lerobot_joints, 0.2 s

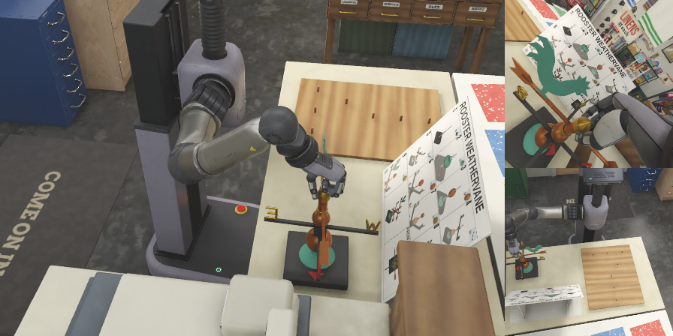R joints 140 79 83 72 -83 -97 -14, 427 -468 1021, -1 1 -100, 99 17 0, 11, tips 7 21 105, 16 52 105, 5 38 60, -8 35 52. Torso joints 572. Base. Camera 486 -1252 1799, -19 71 -67, 97 25 -1
{"j1.pos": 139.6, "j2.pos": 79.2, "j3.pos": 82.9, "j4.pos": 71.5, "j5.pos": -83.3, "j6.pos": -97.2, "j7.pos": -14.4, "grip.pos": 14, "thumb_x.pos": 7.1, "thumb_y.pos": 21.0, "thumb_z.pos": 104.6, "index_x.pos": 15.9, "index_y.pos": 52.4, "index_z.pos": 105.3, "middle_x.pos": 5.4, "middle_y.pos": 37.7, "middle_z.pos": 59.8, "ring_x.pos": -8.2, "ring_y.pos": 34.8, "ring_z.pos": 51.9, "t1.pos": 572.4, "forward.pos": 0.0, "left.pos": 0.0, "turn_left.pos": 0.0}

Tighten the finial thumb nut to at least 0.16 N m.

{"j1.pos": 139.7, "j2.pos": 79.1, "j3.pos": 82.9, "j4.pos": 71.5, "j5.pos": -83.4, "j6.pos": -97.3, "j7.pos": -14.3, "grip.pos": 0, "thumb_x.pos": 14.1, "thumb_y.pos": 26.6, "thumb_z.pos": 103.5, "index_x.pos": 13.6, "index_y.pos": 48.8, "index_z.pos": 104.3, "middle_x.pos": 5.4, "middle_y.pos": 37.6, "middle_z.pos": 59.9, "ring_x.pos": -8.2, "ring_y.pos": 34.8, "ring_z.pos": 51.2, "t1.pos": 572.4, "forward.pos": 0.0, "left.pos": 0.1, "turn_left.pos": 0.0}
